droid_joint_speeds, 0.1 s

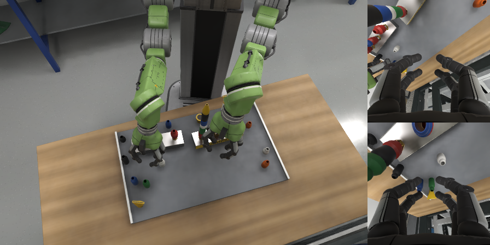R joints -3 2 50 60 137 116 65, 612 -193 120, 29 -6 -95, 21 98 0, 28, tips 18 -22 146, 18 22 146, -18 22 147, -18 -22 147. L joints -16 10 66 46 53 -136 -46, 599 37 231, 22 -10 -97, 42 91 0, 28, tips 18 22 146, 18 -22 147, -18 -22 146, -18 21 146. Torso joints 759. Base. Camera 902 -55 992, -45 -3 -89, -8 100 1

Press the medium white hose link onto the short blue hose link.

[-0.19, 0.12, -0.23, -0.08, 0.09, -0.19, 0.28, 0.78, 0.000, 0.000, 0.000, 0.000, 0.000, 0.000, 0.000, 0.000, 0.000, 0.000, 0.000, 0.000, 0.43, -0.37, -0.02, 0.30, -0.01, 0.13, -0.41, 0.77, 0.000, 0.000, 0.000, 0.000, 0.000, 0.000, 0.000, 0.000, 0.000, 0.000, 0.000, 0.000, 0.000, 0.000, 0.000, 0.00]
